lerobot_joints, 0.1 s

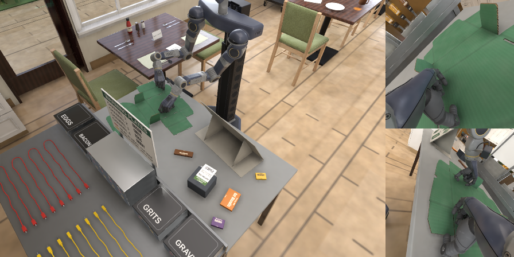R joints 68 22 -67 94 61 -82 -64, 434 -166 781, 6 12 -99, 39 91 13, 32, tips 14 14 108, 16 79 109, 6 43 74, -10 40 66, -22 39 60. L joints -61 33 60 84 -29 -63 0, 547 64 781, 1 1 -100, -100 -1 -1, 33, tips 16 -14 108, 15 -80 109, 6 -44 74, -10 -40 66, -21 -39 60. Torso joints 551. Base. Camera 1173 1199 2035, -40 -53 -75, -80 60 0
{"right_j1.pos": 67.6, "right_j2.pos": 22.4, "right_j3.pos": -66.8, "right_j4.pos": 93.7, "right_j5.pos": 60.6, "right_j6.pos": -81.7, "right_j7.pos": -63.7, "right_grip.pos": 34, "right_thumb_x.pos": 14.3, "right_thumb_y.pos": 13.9, "right_thumb_z.pos": 107.7, "right_index_x.pos": 15.8, "right_index_y.pos": 79.3, "right_index_z.pos": 108.7, "right_middle_x.pos": 6.3, "right_middle_y.pos": 43.2, "right_middle_z.pos": 73.8, "right_ring_x.pos": -9.9, "right_ring_y.pos": 40.2, "right_ring_z.pos": 66.1, "right_little_x.pos": -21.6, "right_little_y.pos": 39.0, "right_little_z.pos": 59.5, "left_j1.pos": -61.1, "left_j2.pos": 32.6, "left_j3.pos": 60.1, "left_j4.pos": 84.4, "left_j5.pos": -28.7, "left_j6.pos": -63.0, "left_j7.pos": 0.2, "left_grip.pos": 34, "left_thumb_x.pos": 15.7, "left_thumb_y.pos": -14.4, "left_thumb_z.pos": 107.6, "left_index_x.pos": 15.4, "left_index_y.pos": -80.4, "left_index_z.pos": 108.8, "left_middle_x.pos": 6.1, "left_middle_y.pos": -43.6, "left_middle_z.pos": 74.3, "left_ring_x.pos": -9.8, "left_ring_y.pos": -40.0, "left_ring_z.pos": 66.1, "left_little_x.pos": -21.3, "left_little_y.pos": -39.1, "left_little_z.pos": 59.8, "t1.pos": 551.2, "forward.pos": 0.0, "left.pos": 0.0, "turn_left.pos": 0.0}

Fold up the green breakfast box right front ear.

{"right_j1.pos": 67.2, "right_j2.pos": 21.9, "right_j3.pos": -66.8, "right_j4.pos": 92.9, "right_j5.pos": 61.2, "right_j6.pos": -81.0, "right_j7.pos": -64.1, "right_grip.pos": 34, "right_thumb_x.pos": 17.4, "right_thumb_y.pos": 14.7, "right_thumb_z.pos": 108.7, "right_index_x.pos": 15.3, "right_index_y.pos": 79.7, "right_index_z.pos": 108.5, "right_middle_x.pos": 5.6, "right_middle_y.pos": 43.2, "right_middle_z.pos": 73.9, "right_ring_x.pos": -9.9, "right_ring_y.pos": 40.2, "right_ring_z.pos": 66.2, "right_little_x.pos": -21.4, "right_little_y.pos": 39.0, "right_little_z.pos": 59.6, "left_j1.pos": -61.0, "left_j2.pos": 32.6, "left_j3.pos": 60.3, "left_j4.pos": 83.7, "left_j5.pos": -28.9, "left_j6.pos": -62.7, "left_j7.pos": 0.6, "left_grip.pos": 36, "left_thumb_x.pos": 17.1, "left_thumb_y.pos": -13.5, "left_thumb_z.pos": 108.8, "left_index_x.pos": 15.5, "left_index_y.pos": -79.9, "left_index_z.pos": 109.6, "left_middle_x.pos": 6.1, "left_middle_y.pos": -43.7, "left_middle_z.pos": 74.4, "left_ring_x.pos": -9.9, "left_ring_y.pos": -40.0, "left_ring_z.pos": 66.1, "left_little_x.pos": -21.1, "left_little_y.pos": -39.1, "left_little_z.pos": 59.8, "t1.pos": 550.5, "forward.pos": -0.1, "left.pos": 0.1, "turn_left.pos": 0.0}
